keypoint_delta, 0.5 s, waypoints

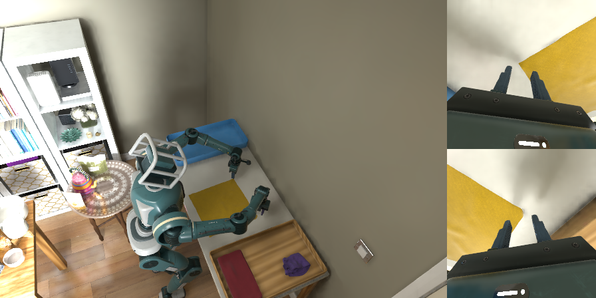R 280 1628 998, 0 100 0, 95 0 -32, 43. L 142 1629 1284, -1 100 0, -32 0 -95, 40. Base. Camera 2451, 3 73 68, 100 -4 0

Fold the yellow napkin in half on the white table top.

R506548499502499501492501504 L500549503501499497501500497
